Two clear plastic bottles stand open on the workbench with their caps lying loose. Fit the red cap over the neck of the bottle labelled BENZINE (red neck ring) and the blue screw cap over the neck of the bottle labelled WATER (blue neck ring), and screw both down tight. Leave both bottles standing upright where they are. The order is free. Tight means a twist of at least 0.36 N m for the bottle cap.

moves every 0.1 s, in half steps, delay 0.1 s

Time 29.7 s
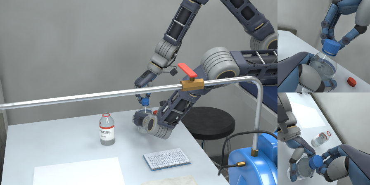C523 R500663621500600500409500459004t510531602i517557606m503539601r490544603e570549638 L502681623530534589595501468036t513486604i519438605m504436605r491431602e560606553

hold
R506498494500500500500
hold
hold
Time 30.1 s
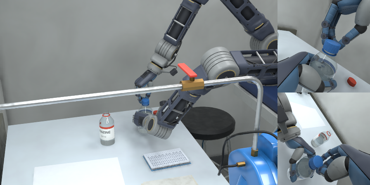C523 R500662621500600500409500460004t510531603i517556606m503538601r490543603e570549638 L503682623530534589595501468036t513486604i519438605m504436605r491431602e560606553

R502498501500500500500
hold
Rt513531483i500469486r500499500
hold
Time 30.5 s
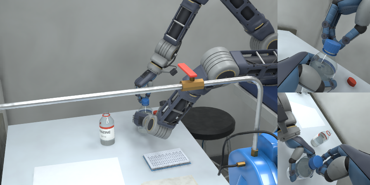C523 R500663622500600500409500460004t510531603i517556606m503538601r490543603e570549638 L502682623530534589595501468036t513486604i519438605m504436605r491431602e560606553

R502498501
hold
hold
Rt509526485i500471486m501497499r500499500 Lt503464488i499518495m500510497r499505500
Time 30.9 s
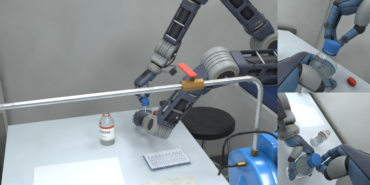C523 R500663623500600500408500460000t515541600i516546604m503537600r490542603e569549639 L503682623530534589595501468035t513486603i519439605m504436605r491431602e560606553

Rt502520487i500481491m501497500r500500499 L502508505
Rt501519488i500481491m500498500r500501500
R506498485500494500500t500509496i500489496m500507503r499507501
R508498482498488499500t499486504i501506500m500521505r499515501
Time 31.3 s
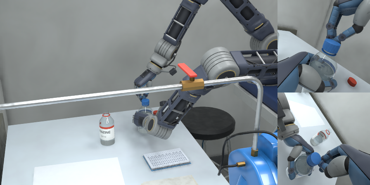C523 R500663623500600501408500460000t514544599i517548605m504535600r490542602e569549639 L502682623529534589595501468035t514485603i519440604m505436605r490430602e560606553

R508500482498472499500t499468506i501516500m499530505r500523500
R505500487498458499500t499467506i501518500m500524504r501517499
R503498486497450501500t499473503i502520500m500515501e483512539
R503498486497446501500t500489500i502518500m500506500r500506499e484514507
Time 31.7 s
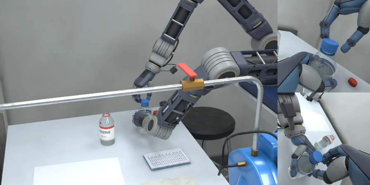C523 R500662622500600501419500441030t513517605i516557604m504563605r489563602e568550647 L502681622529534590595501469034t515485603i519440604m505436605r490430602e561606553

R506500485498442499500t500497500i502518500e482518504
R505500496500434500500i502507501e477524508
R503498499500426500500i500497501
R503498499500428500500i500493501
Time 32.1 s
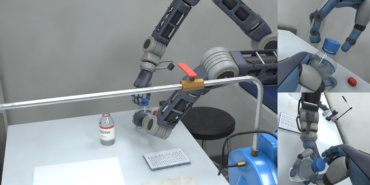C523 R500663620500600500455500411047t513511605i518575605m504567605r489568602e564554649 L502682624530534589595500468033t515484603i519439604m504437605r489430602e560606553

R503498499501440498500
R503498502501464498500
Ri500498500
Ri500499500
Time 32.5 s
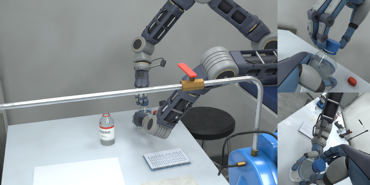C523 R501662620501600501490501401044t513511605i518568605m503567605r489568602e559560649 L502682624530535589595500468033t515484603i519439604m504437605r489430602e560606554

hold
hold
hold
R500498496t500505500i500495500m500495500r500495500
R498498495
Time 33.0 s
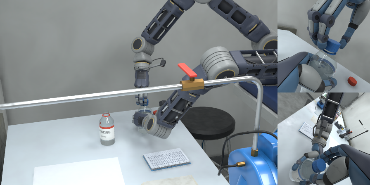C523 R501662620501600500490500401043t513511605i518567605m503567605r489568602e559560649 L502682624530535589595500468033t515484603i519439604m504437605r489430602e560606554

R500500496t500505500i500495500m500495500
Rt500505500i500494500m500495500r500495500
Rt500504500i500495500m500495500 Lt500467489m500509498r501506500
Rt500505500i500494500m500495500r500496500
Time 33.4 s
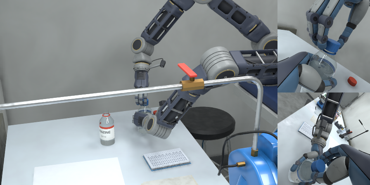C523 R500663619501600500490500401030t513517605i518560605m504560605r489562602e558560648 L502682624530535589595500468033t515484603i519439604m504437605r489430602e560606554

Rt500505500i500494500m500495500r500496500
Rt500500499i500496500m500495500r500496500
Ri500500499m500495500r500496500
Rt500503499i500497499m500500499r500494500
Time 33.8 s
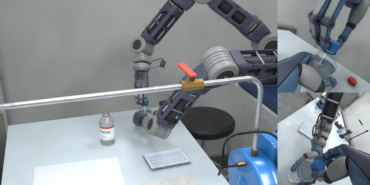C523 R500663619501600500490500401025t513518605i518557606m504555606r489557602e558560648 L502682624530535589595500468033t515484603i519439604m504437605r490431602e560606554

Rt501519496i499490497m500497498r500493500
Rt503531490i499482495m500493497
Rt503530489i499482494m500492497
Rt503529489i499481494
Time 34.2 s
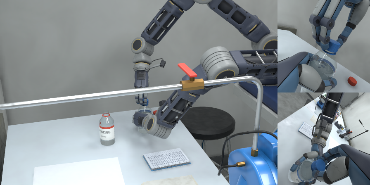C523 R500663619501600500489500401022t513521604i518557606m503555605r489550602e558560648 L502682623530535589595500468033t515484603i519439604m504437605r490431602e560606554

Ri499480493m501491497
Rt503529489
Lt499467489
hold
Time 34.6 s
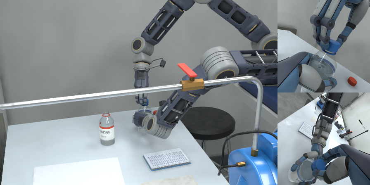C523 R500663619501600500489500401022t513521604i517557606m504555605r489549602e558560648 L502682623530535589595500468033t515484603i519439604m504437605r490431602e560606554

hold
hold
R502498501499512502500
R502498501500526500500
R502498501500532500500
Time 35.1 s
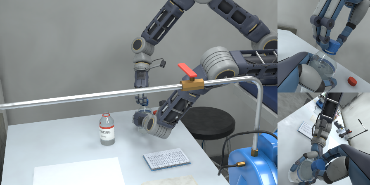C523 R500663619500600500483500401022t512521604i517556606m504555606r489549602e560559649 L502682623530535589595500468033t515484603i519439604m504437605r490431602e560606554

R502498501500532500500t505532486i500478492m500489495
R502498501500532500500t507535483i499477490m500488494
R500498500502532501500t509536482i498476490
R500496500502532501500
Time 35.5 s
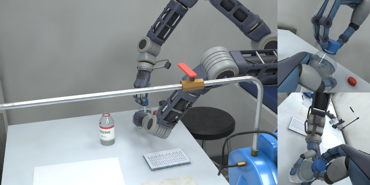C523 R501663619501600500460500408021t507522604i515555605m503555605r489549602e562555649 L502682624530534589595500468033t515484603i519439604m504437605r490431602e560606554

R500496500499532502500t513537483i500477491
R503496499500520500500
hold
R504496498500500500500t513534483i488478489m501489495
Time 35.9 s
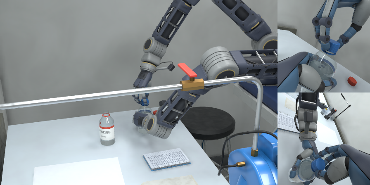C523 R500663619501600500444500417016t508525603i529552605m503554604r489549602e564554649 L502682623530534589595500468033t514484603i519440604m504437605r490431602e560606554

hold
Rt514534483i489475488
hold
Rt516534482
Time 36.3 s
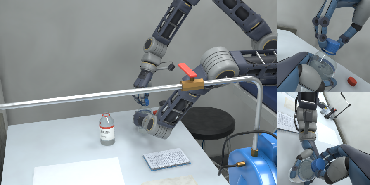C523 R500663619501600500444500417018t508524603i522556606m503554605r489549602e564554649 L502682623530534589595500468033t514484603i519440604m504437605r490431602e560606553

hold
hold
hold
Rt516535482
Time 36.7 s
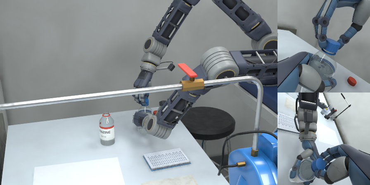C523 R500663619501600500445500417018t508524604i522556606m503554605r489549602e564554649 L502682623530534589595500468033t514484603i519440604m504437605r490431602e560606554

hold
Rt517535482i495472487
hold
hold
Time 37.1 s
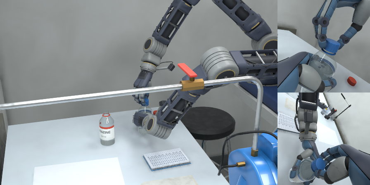C523 R500663619501600500445500417019t509524604i521556606m503554604r489549602e564554649 L502682623531534589595500467033t514484603i519440604m504437605r490431602e560606554

R503498499500508500500t517535481
R503498499500514500500
R503498499500516500500
R502498501500516500500
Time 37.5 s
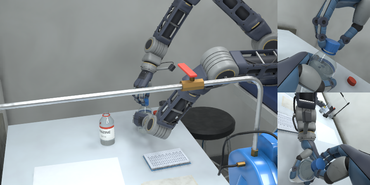C523 R500663619500600500439500420019t510524604i521556606m503554604r489549602e565553649 L502682623531534589595500467032t514484603i519440604m504437605r490431602e560606554

R503498499500516500500
R503498499500516500500e504496493
hold
R501498498500506500500
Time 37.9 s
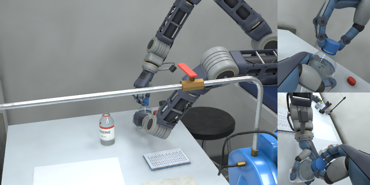C523 R500663619500600500433500426019t509523604i521556606m503554604r489549602e565552649 L502682623531534589594500467032t514484603i519440604m504437605r490431602e560606554

hold
R503498499
hold
hold
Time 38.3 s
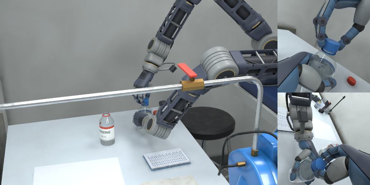C523 R500663619500600500433500426019t509523604i521556606m503554604r489549602e565552649 L502682623531534589594500467032t514484603i519440604m504437605r490431602e560606554

hold
R501496498500498500500t510520494i496484495m500494498
R501496498500492500500t500501500i500499500m500499500
R503494499500492500500t500498500i500502500m500502500r500502500 L502502501
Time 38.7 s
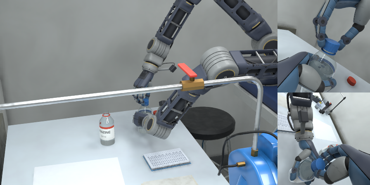C523 R500663619500600500436500423020t508522604i521556606m503554605r489549602e565553649 L502682623531534589594500467032t514484603i519440604m504437605r490431602e560606554

R502494501500494500500t501496500i501505500m500504500r500505500 L503500502
R502496501500496500500t503491499i500510499m500511499r500512500
Rt504485500i498513499m500516500r500517500 L502500501
Rt504488500i497509499m500511500
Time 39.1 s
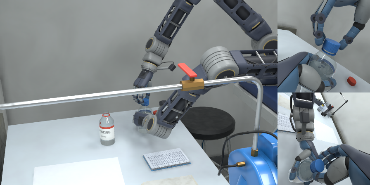C523 R500662619501600500438500421039t510513604i521565606m503564604r489560602e565553648 L502682624530534589595500468032t514484603i519440604m504437605r490431602e560606554

Rt502495501i497504500r500509500
Rt501501500r500504500 Lt501475493i499513497m500506498r500505499
R502494501 Lt500491499i499505500m500502500r500502500
R502490501500498500500 Lt500501500i500499500m500499500r500499500
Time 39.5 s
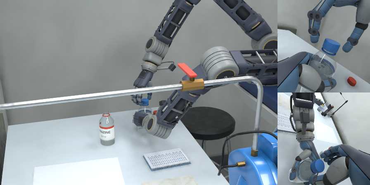C523 R500662619501600500438500421048t512509604i518570605m503569605r489569602e565552648 L502682624530534589595500468033t514484603i518439604m504437605r490430602e560606554

R502482504500496500500 Lt500503500i500497500m500497500r500497500
R505472507500494500500 Lt500504500i500496500m500495500r500495500
R508462514500492500500 Lt499516501i500482501m500484500r500484500
R511456522500490500500 Lt499527499i500473500m500476500r500484500
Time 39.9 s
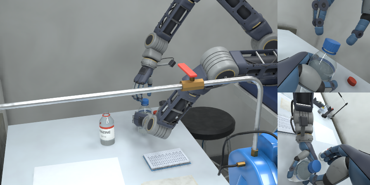C523 R501656620501600500442500419047t512509604i518570606m503569605r489569602e568550648 L502682624530534589595500468047t514491604i518432605m504430605r490424603e560606554

R512454532500488500500 Lt499520500i499474498m499480500
R514458540500486500500 L501496498500498500500i499488498r500494499
R519468548499484502500 L500494488500494500500i499499500r500497500
R521480556500486500500 L496488475500488500500i500503501
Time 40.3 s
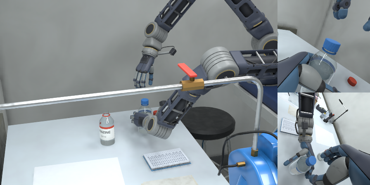C523 R504648629500600500451500413047t512509604i518570606m503569605r489569602e573546652 L502682622528534590595500470080t513511603i518408603m503411605r490411602e561606552

R522496558500486500500 L489480455500480500500
R521510556500484500500 L484474436500472500500
R521522553500484500500 L481472425499466502500
R519532552500486500500 L480470422499464502500
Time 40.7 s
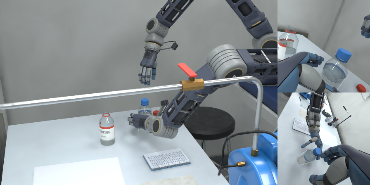C523 R508650641500600500461500408047t512509604i518570606m503569605r489569602e573546658 L498677610510534593599500489080t513511603i518411604m503411605r490410602e566601543

R517542547500486500500 L479472419500464500500
R516548541500486500500 L479472419500464500500
R515554534500486500500 L479474419500464500500
R513558530502486501500e466536520 L476474420500464500500
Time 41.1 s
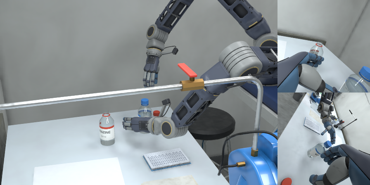C523 R511660650500600500471500404047t512509604i518570606m503569605r489569602e567552664 L492671592484535592599500517080t513511603i518411604m503411605r490410602e574595533

R511560525502486501500e465540517 L472480424500464500500
R508560518500486500500e464544519 L465486432500464500500
R507560516500488500500e466546520 L456500457500464500500
R507560513500490500500e469544519 L448512482499464502500
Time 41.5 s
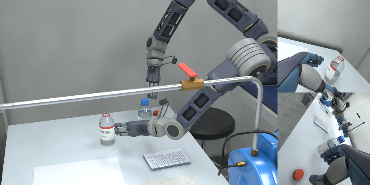C523 R513674655500600500481500402047t512509604i518570606m503569605r489569602e560561669 L483669577460535585590500543080t513511603i518411604m503411605r490410602e576594531

R506552510500492500500e474540517 L450520515499472502500
R505542507e480532512 L456522537500482500500
R503528506499498502500 L469518535
R502516504 L483510522
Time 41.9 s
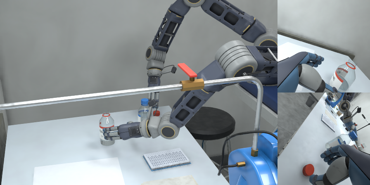C523 R514684657500600500485500401047t512509604i518570606m503569605r489569602e555568672 L473674582448535578583500556080t513511603i518411604m503411605r490410602e568598540

R502506501 L493502512
L500500504500498500500
hold
hold
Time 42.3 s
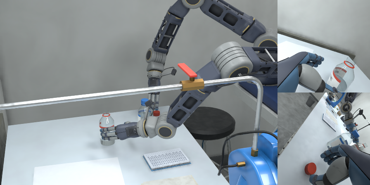C523 R514685657500600499485499401047t512509604i518570606m503569605r489569602e555569672 L472674584447535578583500556080t513511603i518411604m503411605r490410602e567599542

L502496501
hold
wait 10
R502504501 L494502510
R502512501 L486506524501502503500
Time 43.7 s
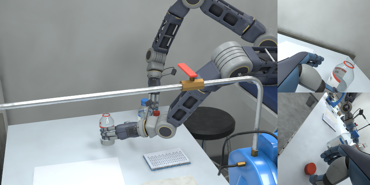C523 R514685657500600499485499401047t512509604i518570606m503569605r489569602e555569672 L471674584447535578583500556080t513511603i518411604m503411605r490410602e567599542

R502520501503498499500 L478512538
R501524498 L470516545
R501526498 L470518550
R502522501 L472516546
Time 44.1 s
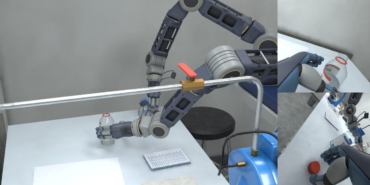C523 R513690657500600501486501401047t512509604i518570606m503569605r489569602e553572672 L466678592448534578583501555080t513511603i518411604m503411605r490410602e563603548

R502516501 L479514534
R502510501 L487508523
L495502513
hold
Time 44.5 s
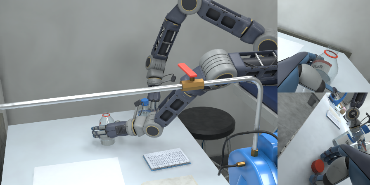C523 R513693657500600501486501401047t512509604i518570606m503569605r489569602e552575674 L461681600448534578583501555080t513511603i518411604m503411605r490410602e559608555

hold
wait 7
Rt500506501i500495500m500495501r500495500 Lt500490501i500509501m500505500r500505500
R503500499 L501500498
Rt500505500i500495500r500495500 Li500508501
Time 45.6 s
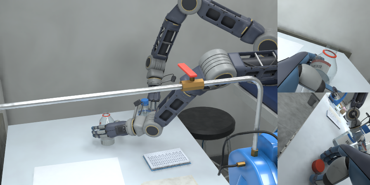C523 R513694657500600501486501401040t512513605i518566606m503566605r489566602e552575674 L461681599448534578583501556075t513504604i518418605m503414605r490414602e559609555

Rt500504500i500495500m500495500r500495500 L503498499t500494500i500506500m500505500r500504500
Rt500504500i500494500m500494500r500495500 Lt500494500i500506500r500504500
Rt500504500i500494500m500494500r500495500 L503498499t500493500m500505500r500504500
Rt500505500i500494500m500494500r500495500 Lt500493500i500505500m500505500r500504500
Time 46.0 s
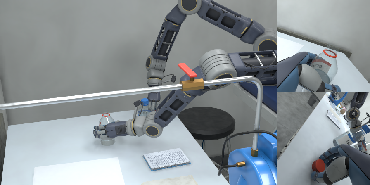C523 R514694657500600501486501401031t513517605i518561606m503561606r489561602e552575674 L461681599448534578583501556063t513497604i518424605m503418605r490418602e559609555

Rt500505500i500494500m500494500r500495500 Lt500493500i500506500m500505500r500504500
Rt500502500i500496500m500494500r500495500 Lt500494500m500505500r500504500
Rt500500499i500499500m500494500r500495500 Lt500495500i500505500m500505500r500504500
Rt500506499i499496499m501499499r500494500 Lt499500500i500505500m500505500r500504500
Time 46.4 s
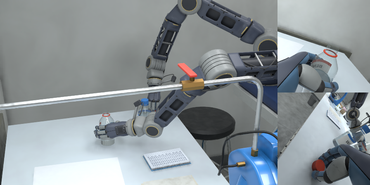C523 R514694657500600501486501401025t512518605i518557606m503554606r489554602e552575674 L461681599448534578583501556049t513490604i518431605m504425605r490423602e559609555

Rt501514497i499493498m501499498 Lt500501500i500505500m500505500r500504500
R500496500t501515497i499492498 Li500499500m500505500r500504500
R497484498m500497499 Lm500505500r500505500
R494468494i500491498m500496499r500499500 Li500498500m500505500r500505500
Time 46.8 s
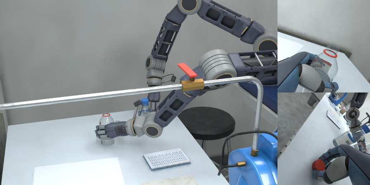C523 R513693657500600501486501401023t512520605i517557606m504555605r489550602e552575674 L461681599448534578583501556047t513491604i518433605m504430605r490427602e559609555

R486446488500498500500 Lm500505500r500505500
R474428481t501513497 Lt500496500i500503500m500501500r500508500
R463420472500496500500e514464459 Lt500489499i500506499m500501499r500501500
R457420462e509470455 Lt501482498i500509499m500502499r500501500
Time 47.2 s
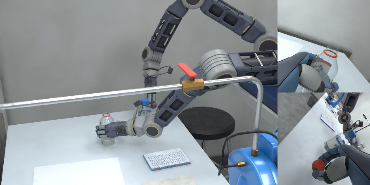C523 R507678653500600501488501401023t512520605i518557606m503555605r489549602e555567667 L461681599448534578583501556044t513490604i518434605m504433606r490432603e559609555

R450426454500498500500t502514496i499490497e506480457 Lm500503499r500502499
R445434446498496499500e499492461 Lt500484498i500508500m500506499
R443442442m500496498e493504459
R440450439499498502500t502515496 Lm500506499
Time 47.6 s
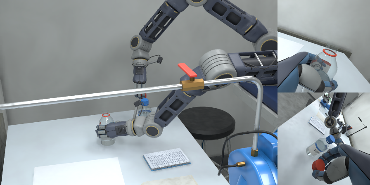C523 R497665643501600500490500400023t512521604i518557606m503555605r489549602e556564660 L461681599448534578583501556040t513487604i518435605m504433605r490430602e559609555

R439458433499496502500
R438462431i500489497m500496499
R437470428500498500500 L503500499
R439474424500496500500t502517496 L503502499
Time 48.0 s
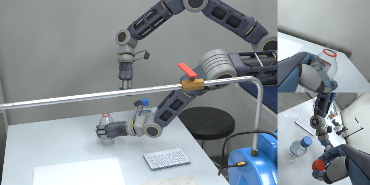C523 R481656626501600500492500400022t512521604i518557606m503555605r489549602e551570650 L462681599447534578583501556040t513487604i518435605m504434605r490431602e559609555

R441482421 L502504501
R444488420499498502500 L502506501
R448498420499498502500
R455506422499496502500
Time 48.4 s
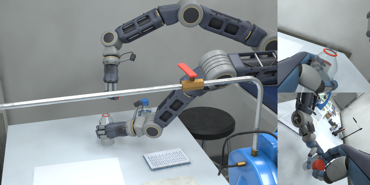C523 R469654609501600500495500400022t513521605i519557606m503555605r489549602e544585641 L461681599447533578583501556040t514488604i518435605m504434605r490431602e559609555

R469512432
R481514448
R491510467
R498508483
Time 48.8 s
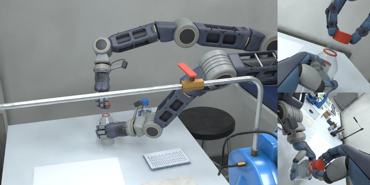C523 R463657597500600500496500400022t513521605i519557606m503555605r489549602e541601635 L461681599447534578583501556040t514488604i518435605m504434605r490431602e559609555

Lt497485498i499508499
hold
hold
hold
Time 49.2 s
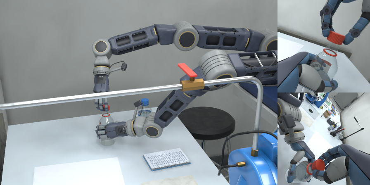C523 R463657596500600500496500400022t513521605i519557606m503555605r489549602e541602635 L461681599447534578583501556040t514488604i518436605m504434605r490431602e559609555

hold
hold
hold
R503500502
R502502504
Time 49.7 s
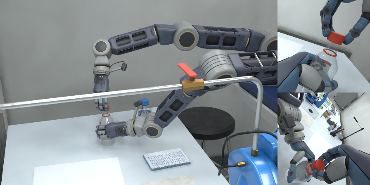C523 R463658596500600500496500400022t513521605i519557606m503555605r489549602e541602635 L461681599447534578583501556040t514488604i518436605m504434605r490431602e559609555

R502504504
R503506502
R503508499
R503508499
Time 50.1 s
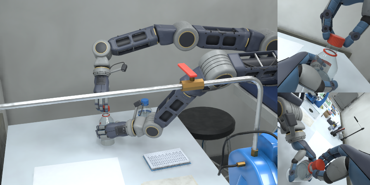C523 R463659596500600500496500400022t513521605i519557606m503555605r489549602e540602635 L461681599447534578583501556040t514488604i518436605m504434605r490431602e559609555

R502508501i499488496
R502508501
R503506502
R504502500 Lt496485498
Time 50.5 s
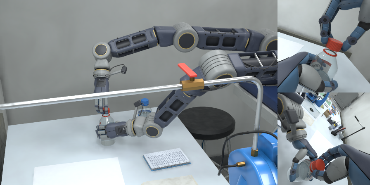C523 R463661596500600500496500400022t513521605i519557606m503555605r489549602e540603635 L461681599447534578583501556040t514488604i518436605m504434605r490431602e559609556

hold
hold
R502498501
hold
